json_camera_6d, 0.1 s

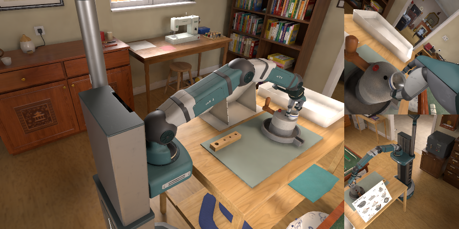R 620 -9 1187, -1 83 56, 87 -27 41, 33, tips 15 14 124, 15 81 125, 6 45 63. Base. Camera 1593, 1 -83 -56
{"arm": {"position": [0.620, -0.009, 1.187], "rotation": [-0.488, -0.492, 0.721, 0.873, -0.268, 0.407], "gripper": 0.033, "thumb": [0.015, 0.014, 0.124], "index": [0.015, 0.081, 0.125], "middle": [0.006, 0.045, 0.063]}, "base": [0.000, 0.000, 0.000]}

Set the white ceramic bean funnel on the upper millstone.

{"arm": {"position": [0.617, -0.021, 1.177], "rotation": [-0.487, -0.491, 0.722, 0.873, -0.268, 0.407], "gripper": 0.040, "thumb": [0.016, 0.008, 0.124], "index": [0.015, 0.088, 0.125], "middle": [0.006, 0.044, 0.064]}, "base": [0.000, 0.000, 0.000]}
